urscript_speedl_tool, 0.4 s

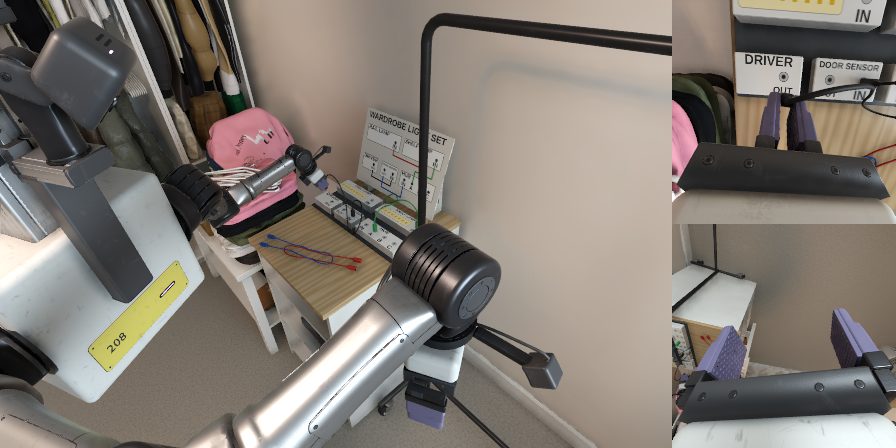R 68 441 245, 0 100 0, -40 0 -92, 94. L -148 794 1228, 34 89 29, 53 8 -85, 12. Base. Camera 937, -7 63 78, 99 12 0

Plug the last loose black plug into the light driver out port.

speedl(in_tool([0.000, 0.000, 0.000, 0.00, 0.00, 0.00]), a=5) # right
rq_move(0) # right
speedl(in_tool([0.009, -0.004, 0.074, -0.05, 0.31, -0.26]), a=5) # left
rq_move(255) # left
set_base([0.000, 0.000, 0.000])
